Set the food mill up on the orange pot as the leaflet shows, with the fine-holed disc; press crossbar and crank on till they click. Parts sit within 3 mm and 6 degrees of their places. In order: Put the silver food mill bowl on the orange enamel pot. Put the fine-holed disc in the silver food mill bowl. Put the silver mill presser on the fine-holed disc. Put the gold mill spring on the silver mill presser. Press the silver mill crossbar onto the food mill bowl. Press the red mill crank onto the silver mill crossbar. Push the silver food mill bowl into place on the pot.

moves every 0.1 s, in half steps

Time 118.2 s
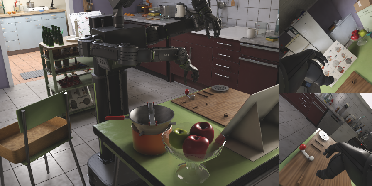C521 R567635634499600500586501551046t512510604i520569605m505569605r492534555l482533550e484583583 L587567605510597476461526588042t512488604i520434605m505433605r492466555l482467550e588563703

R527560556501486497500e528598554
R512560530e513570535
R502548511
R498530501
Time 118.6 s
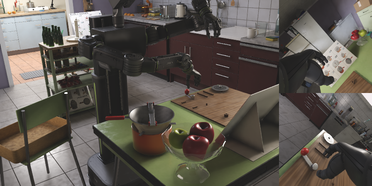C521 R570645641499600500583500556046t512510604i520569605m505569605r492534555l482533550e488595590 L587567605510597476461526588042t512488604i520434605m505433605r492466555l482467550e588563703

R497514499
hold
hold
hold
hold
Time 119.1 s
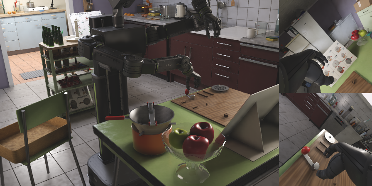C521 R570647641500600500583500556046t512510604i520569605m505569605r492534555l482533550e488597590 L587567605510597476461526588042t512488604i520434605m505433605r492466555l482467550e588563703

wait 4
R497518499t500501500i500499500e497524507
R499536498499500498500t501512499i499494500m500495500r500500499l500500499e496542512
R499548498t500502500i500498500m500498500r500500501l500500499e495548515
R499550498t501510499i499494500m500495500r500499500
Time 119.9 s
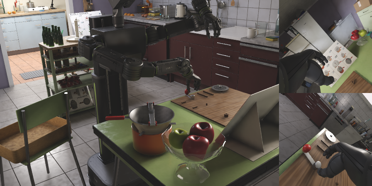C521 R571651641500600500583500556036t513516604i520565605m505566605r492534555l482533550e487602591 L587567605510597476461526588042t512488604i520434605m505433605r492466555l482467550e588563703

R497548499t500497500i500501500m501500500r500500501l500500501
R497542499l500500501
R497528499i500502500m500501500e496526512
hold
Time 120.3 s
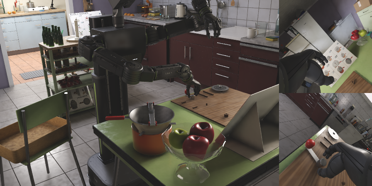C521 R571659641500600500583500556039t513514604i520566605m506565605r492534556l482533550e486606593 L587567605510597476461526588042t512488604i520434605m505433605r492466555l482467550e588563703

hold
R498500501
hold
hold
Rt500505500i500495500m500496500
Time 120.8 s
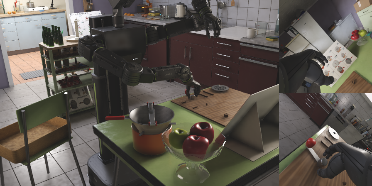C521 R571660641500600500583500556039t513514604i520566605m505565605r492534556l482533550e486608593 L587567605510597476461526588042t512488604i520434605m505433605r492466555l482467550e588563703

hold
Rm500496500
Rt500504500i500496500m500496500
Ri500496500m500496500
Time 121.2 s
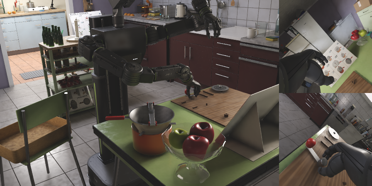C521 R571659641500600500583500556029t513518604i519560605m505561605r492534556l482533550e486608593 L587567605510597476461526588042t512488604i520434605m505433605r492466555l482467550e588563703

Rt500503500i500496500m500496500
Rt500503500i500496500m500496500
Rt500503500i500496500m500496500
Rt500503500i500496500m500496500
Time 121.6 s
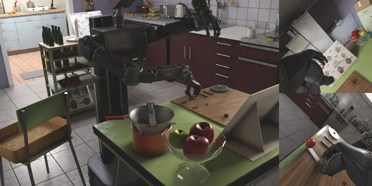C521 R571659641500600500583500556021t513522604i520556605m505556605r492534556l482533550e486608593 L587567605510597476461526588042t512488604i520434605m505433605r492466555l482467550e588563703

Rt500504500i500496500m500496500
Rt500499500i500501500m500496500
Rt500504499i500498499m500499499
Rt501511497i499495498m500497498r500500498l501500498
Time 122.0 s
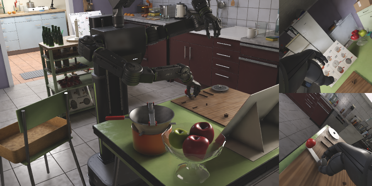C521 R571659641500600500583500556020t513521605i520555605m505553605r492534556l482533550e486608593 L587567605510597476461526588042t512488604i520434605m505433605r492466555l482467550e588563703

Rt501517495i499492498m500495497
Rt501512497i499495499m500496499r500500497
Ri499494498m500495498l501500498
Rt501511497i499493498r500500498
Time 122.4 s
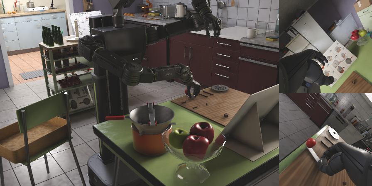C521 R571659641500600500583500556017t513524604i519554605m505553605r492534553l483533548e486608593 L587567605510597476461526588042t512488604i520434605m505433605r492466555l482467550e588563703

Rm500494498r500500498l500500498
R497494499t501512497r500500498l500500498
R495474496500504500500r500500498l500500498
R491450489500510500500r500500498l500500498
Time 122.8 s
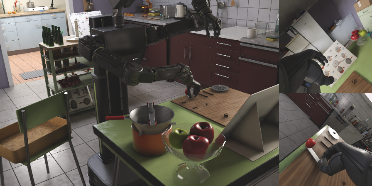C521 R571658640500600500583500556017t513524604i520554605m505553605r492534551l483533546e486607593 L587567605510597476461526588042t512488604i520434605m505433605r492466555l482467550e588563703

R477432465502520499500r500500498
R462426439502530499500t501511497m500495498r500500498l500501498
R450430411502538499500t501512497m500494498r500501498
R440438393503542501500t501514496i499492498
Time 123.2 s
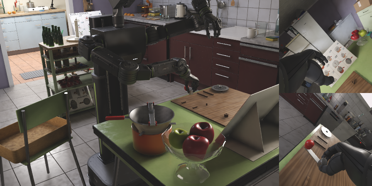C521 R566648632501600500590499543017t513524604i520554605m505553605r492534548l482534544e480602584 L587567605510597476461526588042t512488604i520434605m505433605r492466555l482467550e588563703

R435444385503544501500t501516495i499491497m499493497l500501499e422472420
R434446380503544501500r499501499e418470425
R433446382503544501500t502516495
R433446382503544501500m500493497
